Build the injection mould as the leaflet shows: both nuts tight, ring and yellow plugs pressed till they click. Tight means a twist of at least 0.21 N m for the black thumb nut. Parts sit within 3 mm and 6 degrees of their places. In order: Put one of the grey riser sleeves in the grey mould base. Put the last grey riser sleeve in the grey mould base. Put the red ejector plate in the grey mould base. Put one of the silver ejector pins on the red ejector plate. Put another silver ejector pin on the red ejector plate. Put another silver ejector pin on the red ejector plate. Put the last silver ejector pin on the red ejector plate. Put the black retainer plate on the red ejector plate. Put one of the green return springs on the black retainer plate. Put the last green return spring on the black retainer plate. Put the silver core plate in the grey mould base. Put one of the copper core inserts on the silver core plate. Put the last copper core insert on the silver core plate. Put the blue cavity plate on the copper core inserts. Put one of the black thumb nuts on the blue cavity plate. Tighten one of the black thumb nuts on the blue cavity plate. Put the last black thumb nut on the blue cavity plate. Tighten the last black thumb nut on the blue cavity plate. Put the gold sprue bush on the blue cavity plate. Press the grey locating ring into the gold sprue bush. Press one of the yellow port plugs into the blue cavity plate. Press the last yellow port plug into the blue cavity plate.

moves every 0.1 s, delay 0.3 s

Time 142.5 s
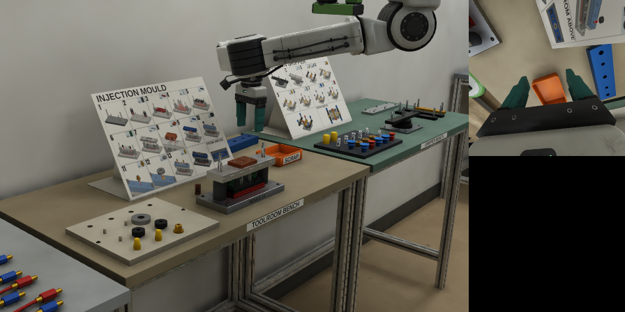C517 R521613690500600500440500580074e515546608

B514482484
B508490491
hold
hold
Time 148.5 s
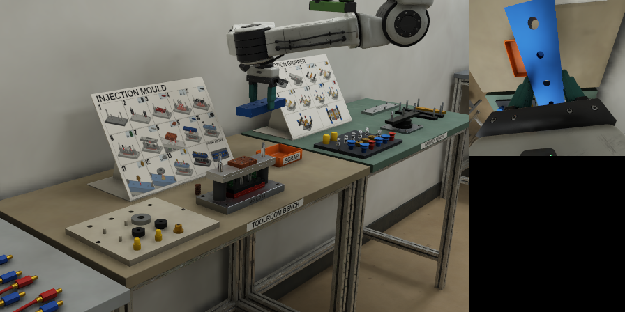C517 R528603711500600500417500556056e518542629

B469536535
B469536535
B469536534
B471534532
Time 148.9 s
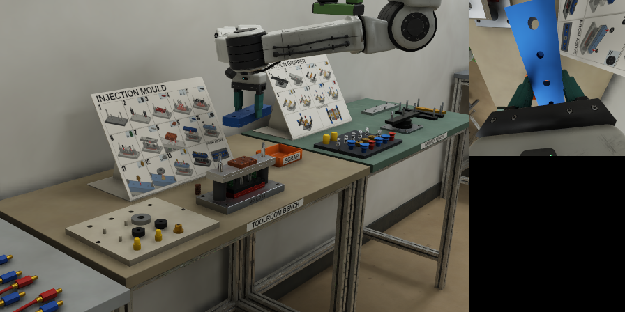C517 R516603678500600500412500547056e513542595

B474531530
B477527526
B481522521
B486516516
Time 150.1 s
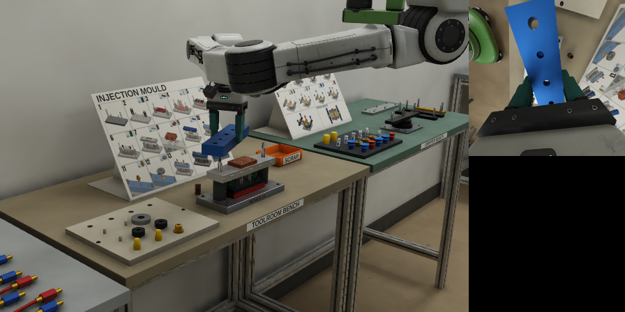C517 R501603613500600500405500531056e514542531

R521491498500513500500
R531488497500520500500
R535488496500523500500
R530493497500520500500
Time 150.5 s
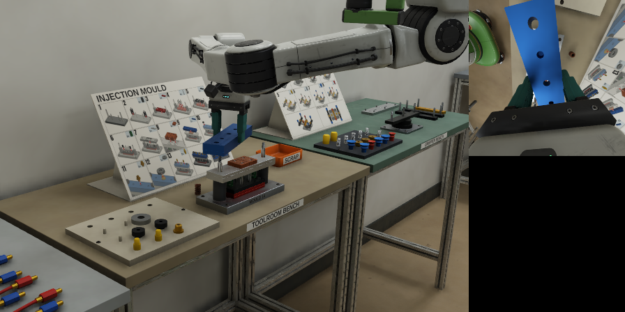C517 R504602613500600500407500537056e514542531

R522500498500514500500e500499499
R512509499500507500500e501504500
R505513499500503500500e501505500
R502508500
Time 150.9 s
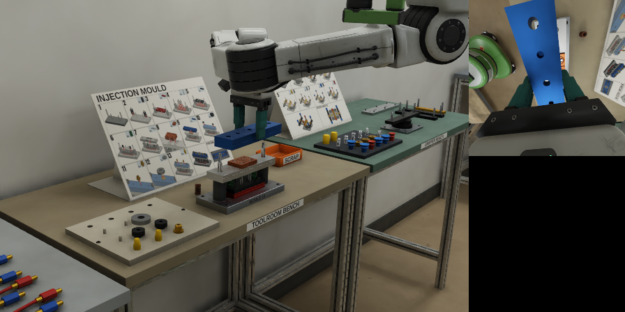C517 R517599612500600500422500563056e514541529

hold
hold
hold
hold
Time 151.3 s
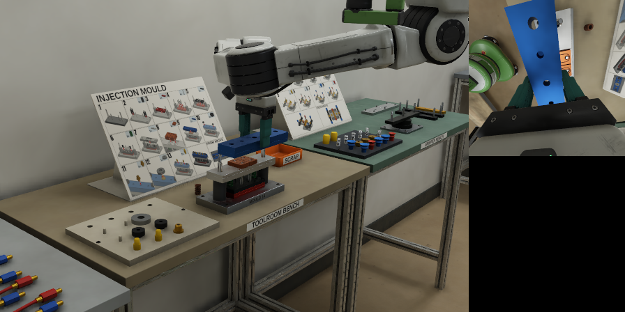C517 R519604612500600500425500566056e514543529

hold
R500498498
R500498497
R500497497
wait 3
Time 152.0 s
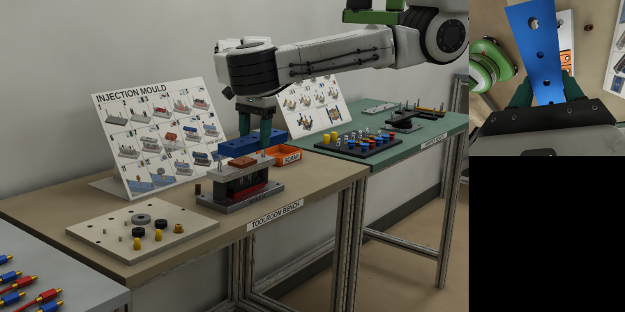C517 R519604611500600500425500566056e514543528

R495499506
R489501512
R485502515
R486501514
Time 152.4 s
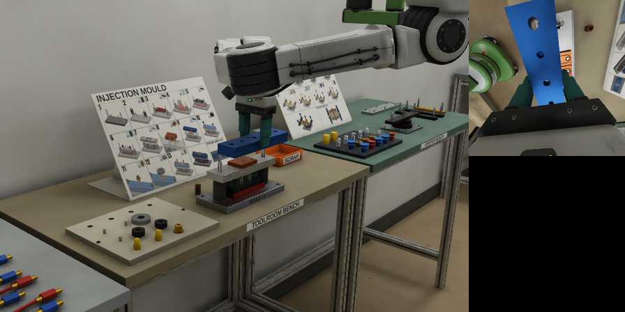C517 R519604611500600500425500566056e514543528

R490500510
R494500506
R497503502
R500507501
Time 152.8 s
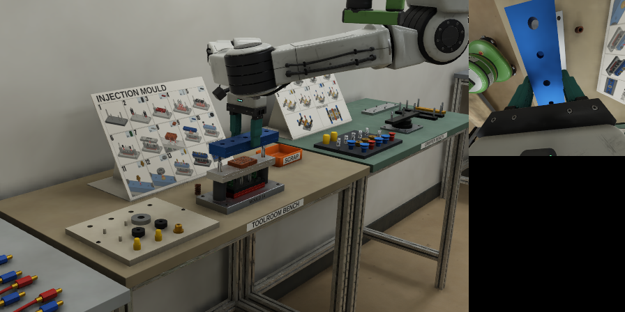C517 R513605617500600500425500566056e514544534

R501510500
R501512500
R500514500e501505501
R500514500e501505502
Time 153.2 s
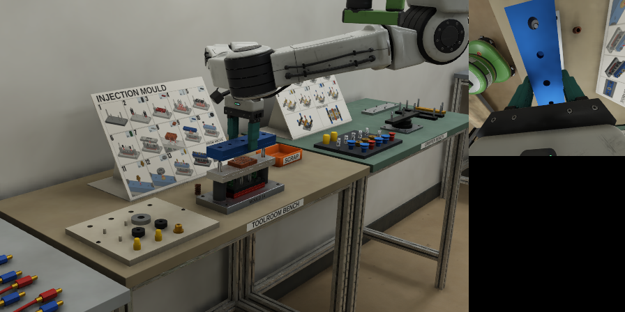C517 R512609618500600500425500566056e514545535

R501511500e502507501
R501508500e501504502
R501508499
hold
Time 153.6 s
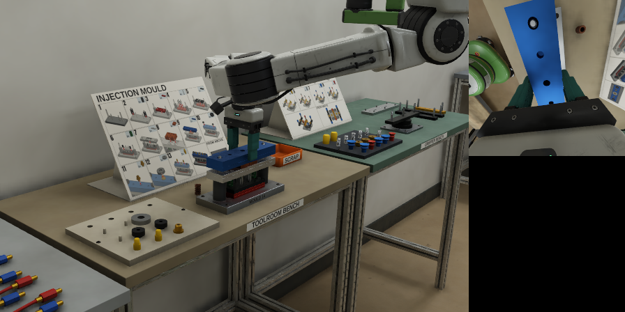C517 R512615618500600501425500566055e514549536

hold
R500501500500500500510
R500501500500500500509
hold
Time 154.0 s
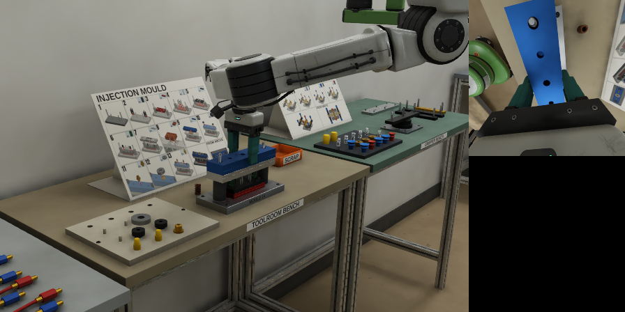C517 R512617618500600500425500566056e515550536

hold
hold
hold
hold
R500492500
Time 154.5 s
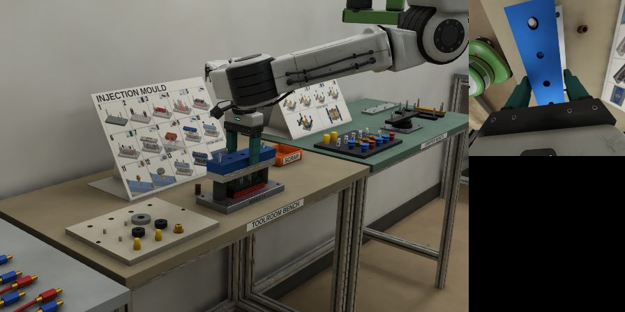C517 R512618618500600500425500566065e515550536

R500482500
R500472499
R499467498500501500482
R493474490500503500500
R486487482500505500500
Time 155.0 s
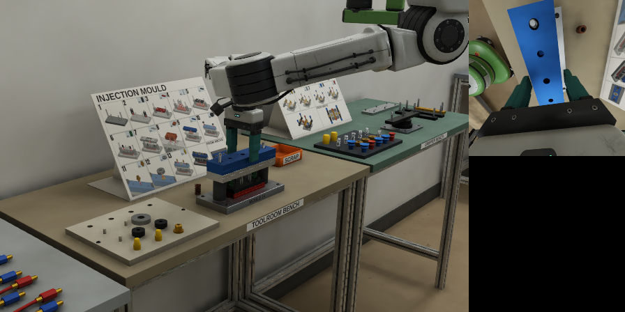C517 R512614618500600500425500566065e514548536

R477499471500509500500e504494474
R470507462500512500500e507496467
R467511457500513500500e509499466
R466511456500514500500e510501469
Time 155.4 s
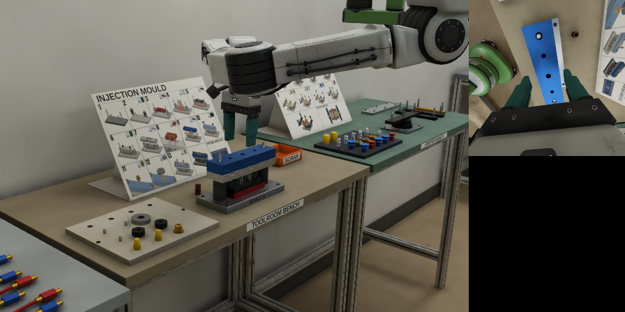C517 R509604614500600500428500569065e514543531

R466511456500514500500e511501470
R466511456500514500500e511501473
R465511456500514500500e510500477
R465511456500514501500
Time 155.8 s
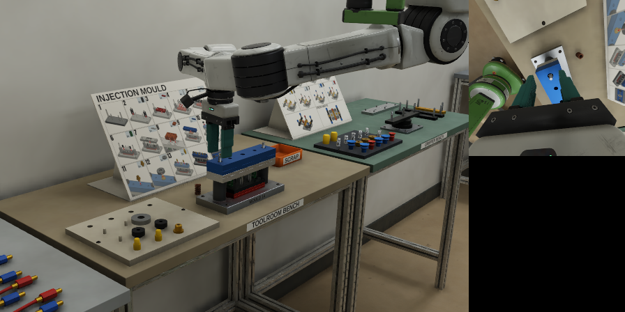C517 R495608597500600500443500582047e517542517

R466511455499513501500
R466511457499513500500
R470512462500512500500
R475514468500510501500
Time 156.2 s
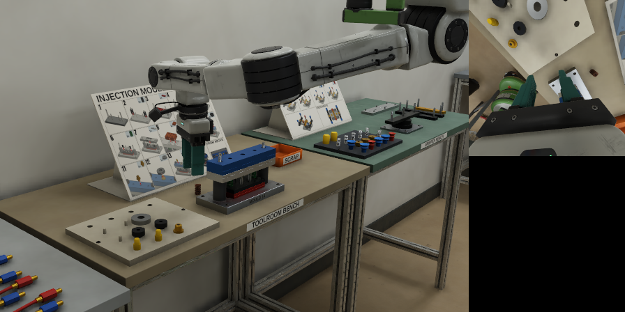C517 R480613578500600500461500592047e522543507

R484523479500507501500e502509500
R493534490500504500500e501514505
R498534497
R500527500
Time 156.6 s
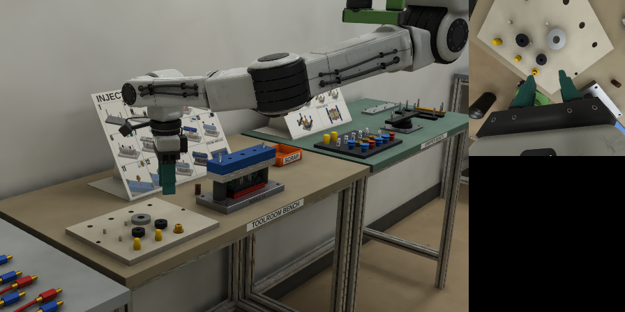C517 R467619561500600500478500597047e524546503

R500515501
hold
R500500500
hold
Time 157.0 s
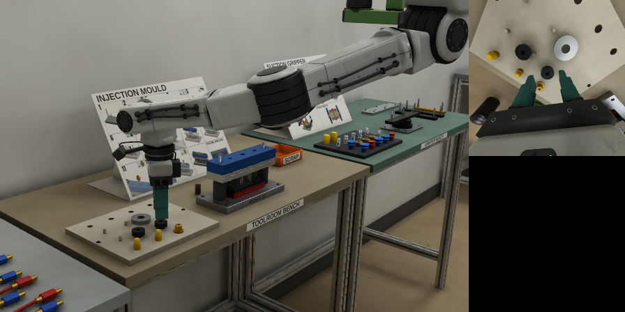C517 R465632558501600500481500598047e525552506

hold
R500507501
R500515501500500500471
R500514501
R500507500
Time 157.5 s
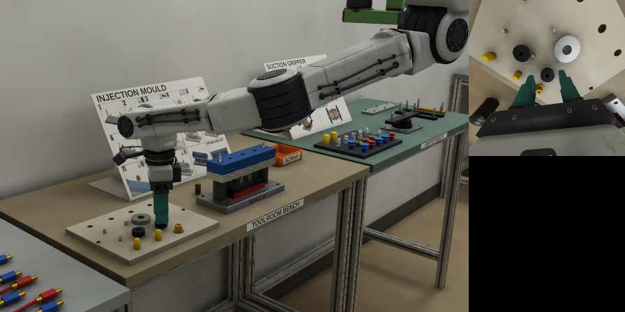C517 R465634558500600500481500598047e525553506

R500503500
hold
hold
hold
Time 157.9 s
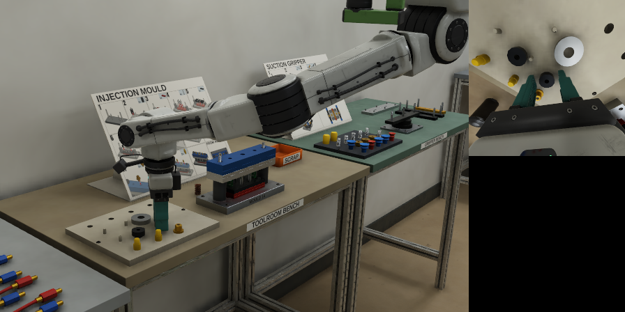C517 R465638559500600500481500598041e525556508

hold
R501489500500500501490
R502478500500499501500
R509472501500495500500e501484488
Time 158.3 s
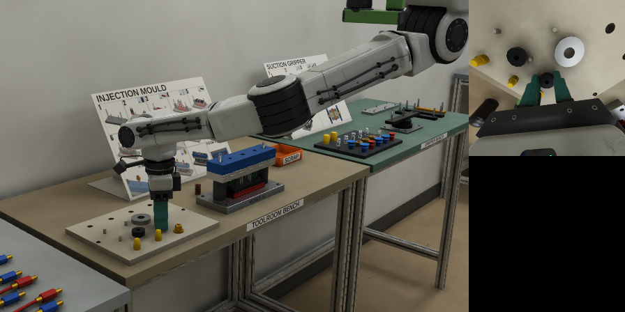C517 R465639559500600500481500598028e525556508

R519473504500489499500e503485485
R534478509500480499500e508490481
R547483514500471499500e511495480
R553485518500466500500
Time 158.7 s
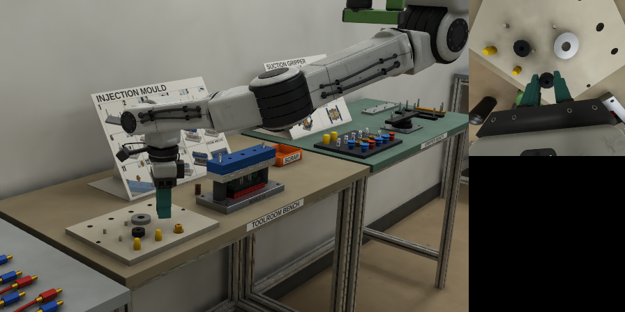C517 R467630559499600500476500597028e525552505

R553485521500464500500
R552484526500462499500
R549484530500461499500
R545484534500461499500e494508513
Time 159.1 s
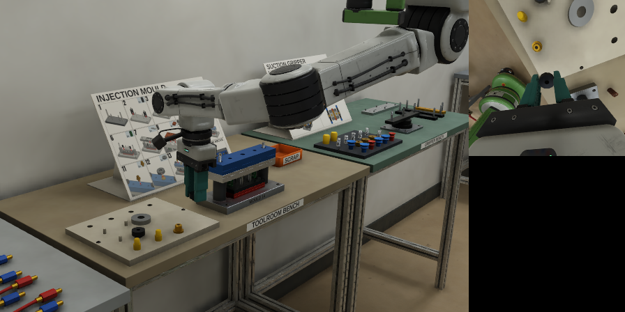C517 R487623565499600500437499578028e529549496

R541484537500461499500e489507520
R536484541500461499500
R532484544500460499500
R527484547500460500500
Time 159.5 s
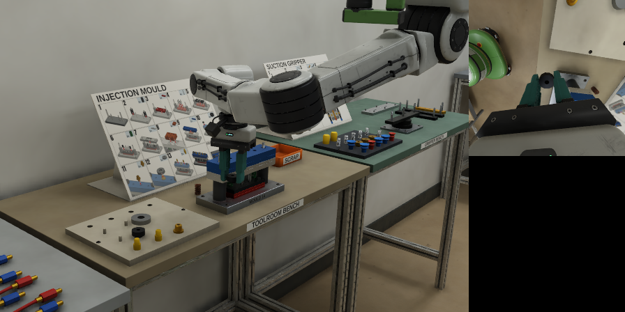C517 R507616578499600500405500531028e530552498

R523484550500461500500
R518484553500462500500e481499554
R514484555500462500500e480486556
R509484556501463500500e485487556
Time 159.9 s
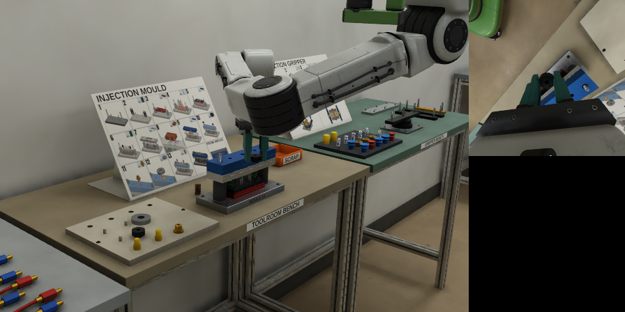C517 R521609598500600500404500473028e523557513

R506486554501466500500
R503492545501473500500
R502500534501480501500
R500510520500488501500
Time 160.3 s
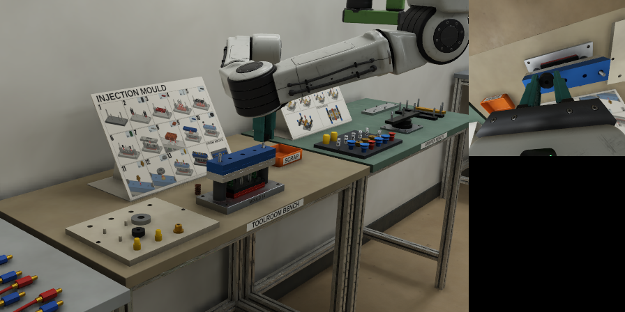C517 R526602621500600500432500426028e516554537

R500516509500495500500
R500512502
hold
R500499500
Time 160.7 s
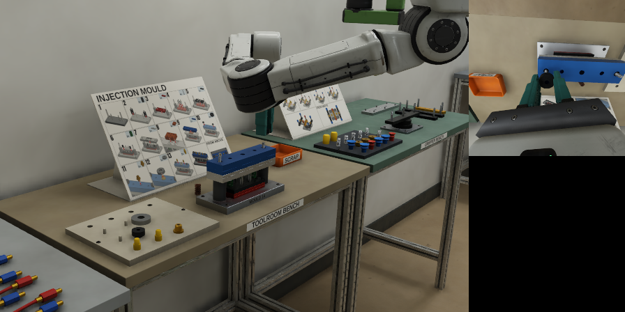C517 R527604634500600499453499412028e516555553

hold
R500500500
R500505500
R500510500
R500512500
R501510500
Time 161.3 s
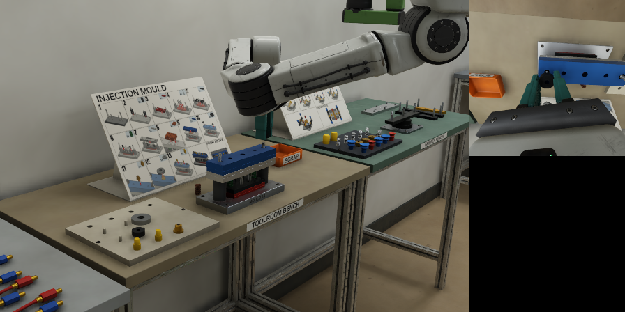C517 R527606634500600500454500411028e516557553

R501505500
R500501500
Re499497499
hold
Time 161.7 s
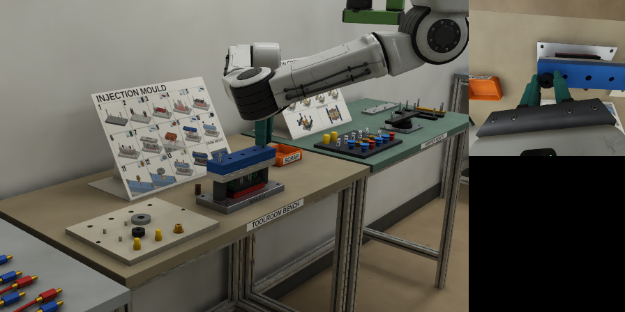C517 R527610634500600500454500411028e517560553

hold
R500500500500524500500
R500500500500549500500e495488499
R500500500500558500500
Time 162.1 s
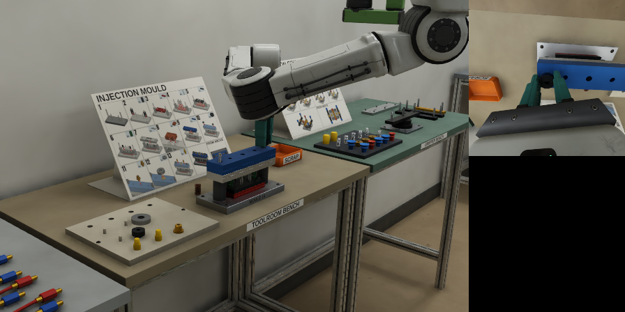C517 R527611634500600500454500411028e517559553

R500500500500559500500e495485499
R500500500500559500500
R500500500500559500500
R500500500500559500500e496486499
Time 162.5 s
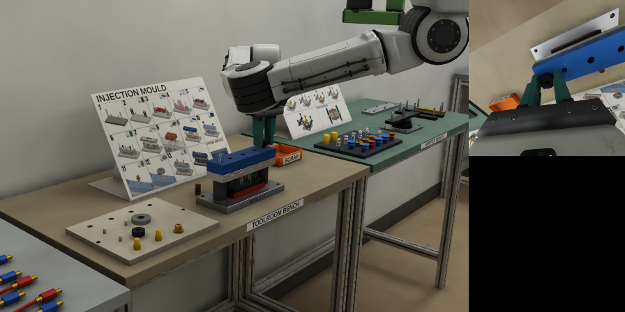C517 R527611634500600500413500450028e516555553

R500500499500559500500
R500500499500560500500
R500500500500560500500e498490502
R500500500500559500500
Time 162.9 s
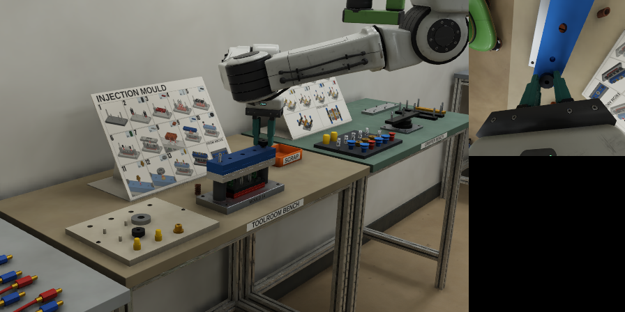C517 R527611634500600500407500536028e514550553

R500500500500559500500
R500500500500559500500e498490502
R500499500500559501500
R500499500500560501500
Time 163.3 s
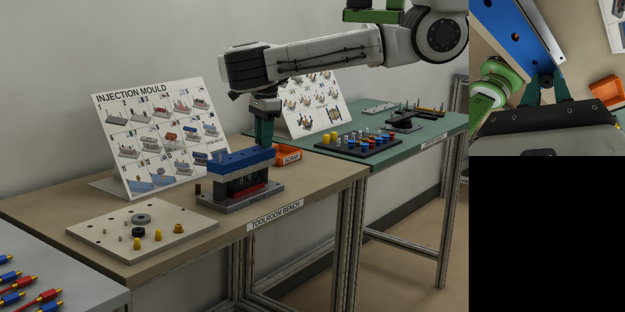C517 R527611634500600500469500595028e513545553

R500499500500560500500e499492502
R500499500500559500500
R500499500500555500510e499492503
R500499500500535500509
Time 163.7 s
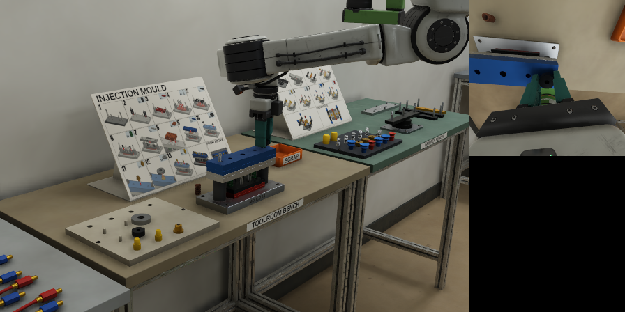C517 R527611635500600500554500584028e512542554

R500499500500513500500
hold
hold
hold
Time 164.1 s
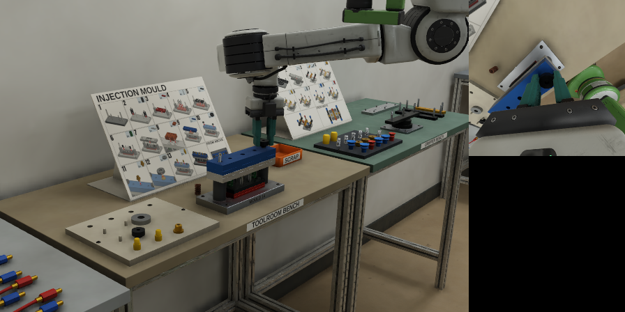C517 R527611635500600500596500526028e512539554

R500500499500496500500
R500500499500475500500
R500500500500453500500e501505500
R500500500500443500500
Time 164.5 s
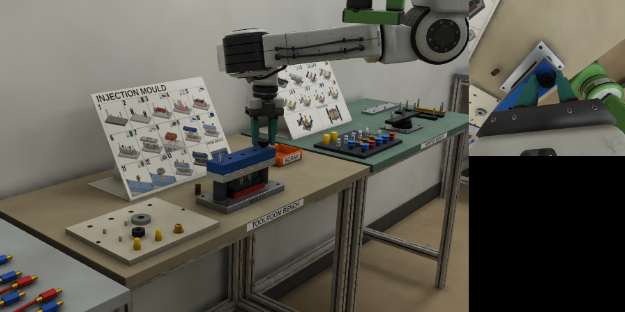C517 R526611635500600500597500525037e512539554

R500500500500441500500e501506499
R501500500500441500500
R501499500500441500500
R500499500500441500500e501507499
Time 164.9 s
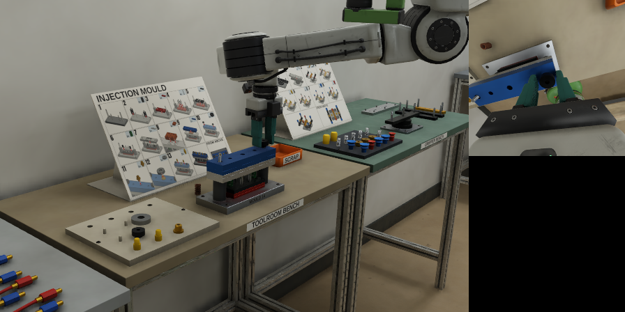C517 R526611634500600500568500573037e512541554

R500500499500441500500
R501500500500440500500
R501500500500440500500e502509500
R500500500499441500500
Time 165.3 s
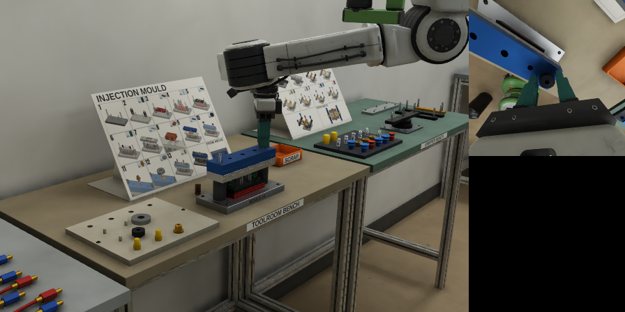C517 R526611634500600500486500599037e513544553

R500499500500441500500
R500500500500441500500e503511500
R500500500500441500500
R500500500500441500500
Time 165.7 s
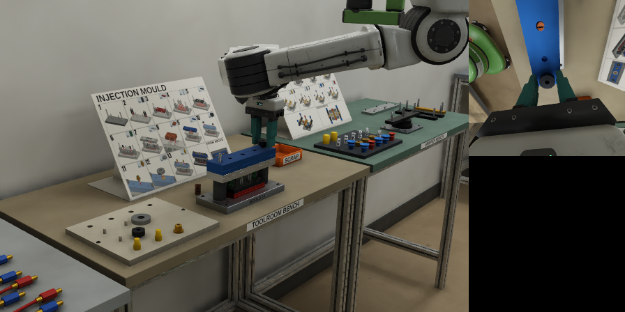C517 R527611634500600500414500552037e514549553

R501500500500440500500e504512500
R500499500500440500500
R500499500500441500500
R500500500500441500500e505514501
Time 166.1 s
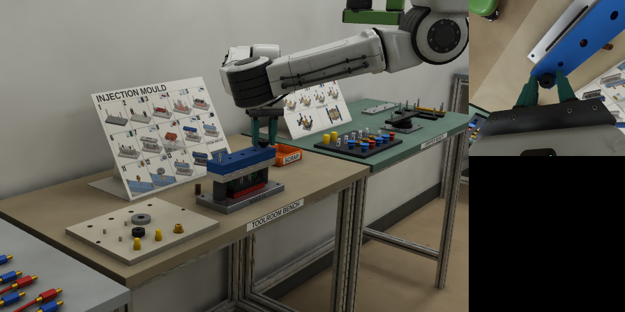C517 R527611634500600500406500467037e515554552

R500500500500441500500
R500500500500441500500
R501500500500441500500e507515502
R501500500500441500500
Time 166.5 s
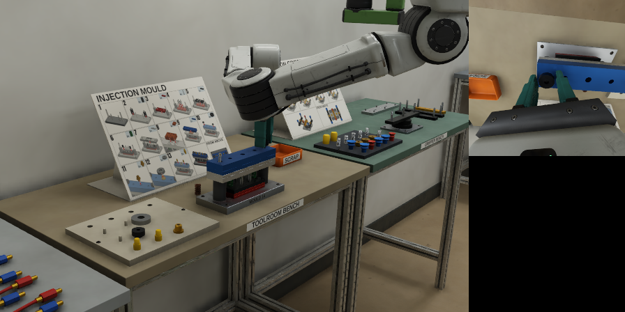C517 R527611634500600500467500406037e517560553

R500500500500441500500
R500500500500442500500e509517503
R501499500500447500478
R501499500500466500500
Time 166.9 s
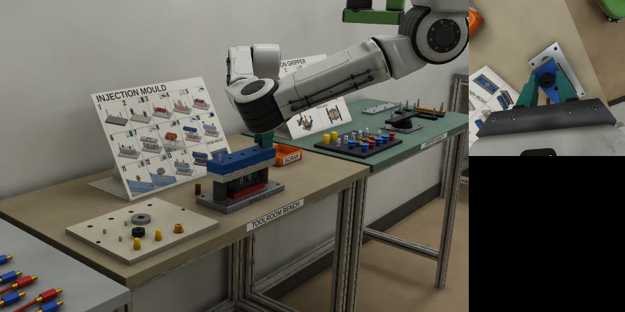C517 R526611634500600500552500414037e521567553

R500500500500486500500
hold
hold
R500500500500500501500
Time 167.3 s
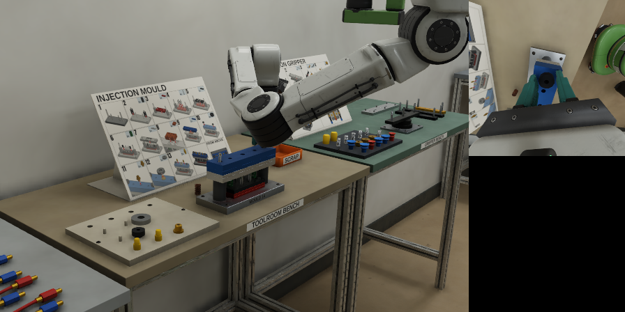C517 R527611634500600500595500470037e524574555

hold
hold
hold
R500499500500524500500e489481496
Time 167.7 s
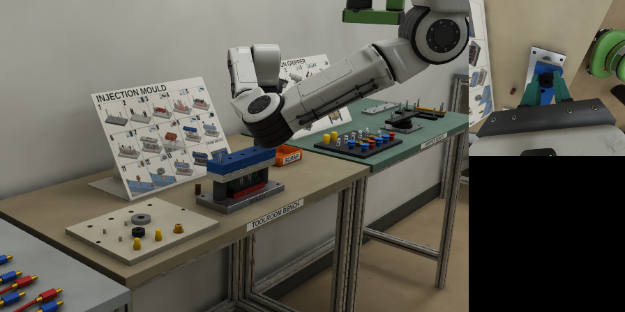C517 R527611634500600500596500473027e525574555

R500500500500549500500e483470494
R500500500500559500500
R500500500500560500500e491480498
R500500500500559500500
R500500500500559500500e493483499
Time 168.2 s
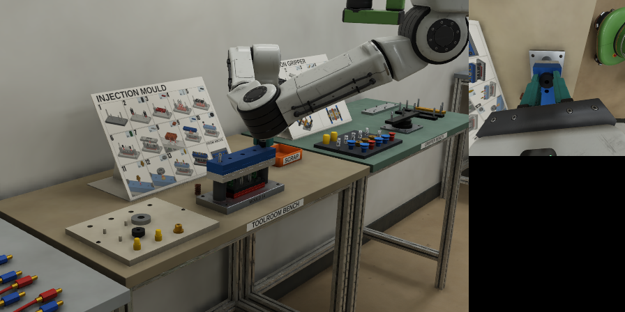C517 R527611634500600500581500442027e521568553

R500500500500559500500
R500500500500559500500e494484499
R500500500500560500500
R500500500500560500500
